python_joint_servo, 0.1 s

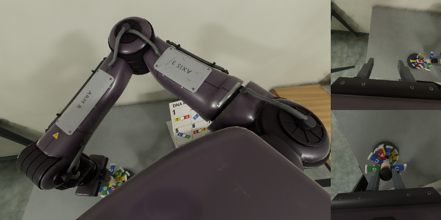R joints 98 -8 -109 104 -70 2 -26, 297 95 237, 1 -1 -100, 74 -68 2, 29. L joints 110 97 -85 126 -84 12 -87, 412 358 439, 40 -23 -89, -50 -87 0, 60. Torso joints 868. Base. Head -38 56. Camera 111 -40 787, 44 -35 -83, -62 -79 0
right.servo_j([1.705, -0.142, -1.895, 1.819, -1.218, 0.034, -0.452])
right.gripper.move(0.029)
left.servo_j([1.920, 1.699, -1.487, 2.203, -1.465, 0.212, -1.526])
left.gripper.move(0.060)
torso.move(0.868)
base.move(0.000, 0.000, 0.000)
head.move(-0.664, 0.979)

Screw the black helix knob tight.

right.servo_j([1.699, -0.137, -1.889, 1.823, -1.224, 0.025, -0.403])
right.gripper.move(0.023)
